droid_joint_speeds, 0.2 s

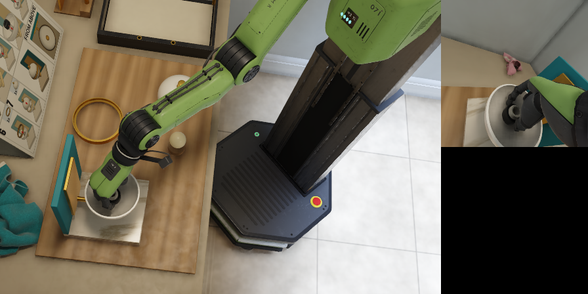R joints 32 -4 62 -58 -6, 663 -110 134, 0 0 -100, 99 11 0, 11, tips -3 28 124, 32 63 125, 6 45 69, -10 42 62. Torso joints 883. Base. Camera 864 253 1357, -37 -23 -90, -76 63 15

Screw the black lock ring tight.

[0.00, 0.00, 0.01, 0.00, 0.00, 1.00, 0.010, -0.009, 0.000, -0.014, 0.008, 0.002, 0.000, 0.000, 0.000, 0.000, 0.000, 0.000, 0.000, 0.000, 0.000, 0.00]
